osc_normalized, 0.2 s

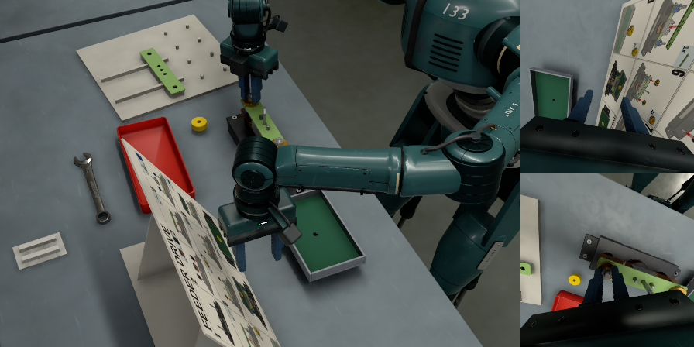R 390 -209 111, -1 0 -100, -49 87 1, 16. L 584 222 151, 0 -1 -100, 100 -8 0, 50. Base. Camera 933 973 1128, -31 -65 -69, -90 44 -2

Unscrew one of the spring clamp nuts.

[0.000, 0.002, -0.005, 0.001, 0.000, 0.069, 0.43, 0.000, 0.000, 0.000, 0.000, 0.000, 0.000, 0.09, 0.000, 0.000, 0.000]
